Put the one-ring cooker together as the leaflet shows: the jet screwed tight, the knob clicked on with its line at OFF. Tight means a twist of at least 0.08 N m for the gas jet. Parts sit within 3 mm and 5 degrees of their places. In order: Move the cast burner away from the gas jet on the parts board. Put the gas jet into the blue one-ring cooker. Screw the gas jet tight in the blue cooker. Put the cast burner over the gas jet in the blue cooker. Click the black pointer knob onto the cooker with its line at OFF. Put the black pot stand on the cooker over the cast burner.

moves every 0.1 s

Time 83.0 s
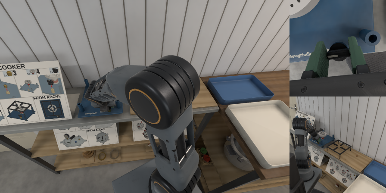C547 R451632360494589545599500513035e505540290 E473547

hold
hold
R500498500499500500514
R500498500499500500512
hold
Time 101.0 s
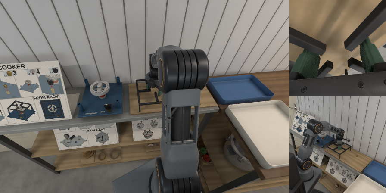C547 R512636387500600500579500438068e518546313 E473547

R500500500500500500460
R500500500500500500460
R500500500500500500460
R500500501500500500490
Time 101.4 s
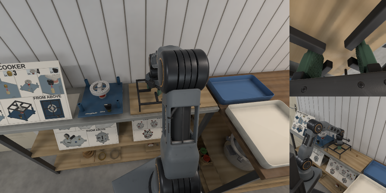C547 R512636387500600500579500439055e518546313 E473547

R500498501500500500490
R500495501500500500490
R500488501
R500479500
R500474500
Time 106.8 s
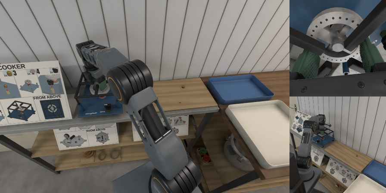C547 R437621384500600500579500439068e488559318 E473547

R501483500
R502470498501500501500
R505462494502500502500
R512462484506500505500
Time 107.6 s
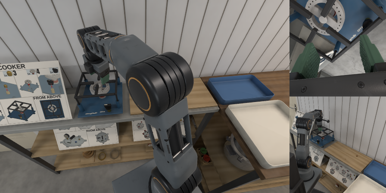C547 R447597371484597520577525441068e507541294 E473547

R522481472511500509500
R517486479509500507500
R511491486506500504500
R504496494
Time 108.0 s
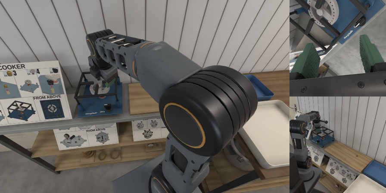C547 R455590361474591533574541446068e519537279 E473547

hold
R500500500
hold
hold
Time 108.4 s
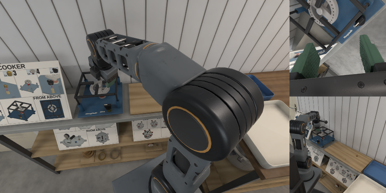C547 R455590361474591533574541446068e520537278 E473547

hold
hold
hold
hold
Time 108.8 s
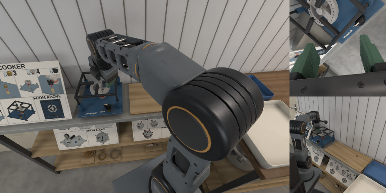C547 R455590361474591533574540446068e520537278 E473547

hold
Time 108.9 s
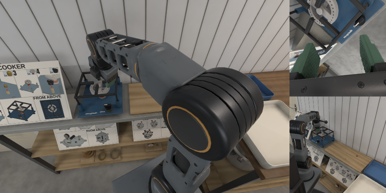C547 R455590361474591533574540446068e520537278 E473547

hold
hold
hold
hold
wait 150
done
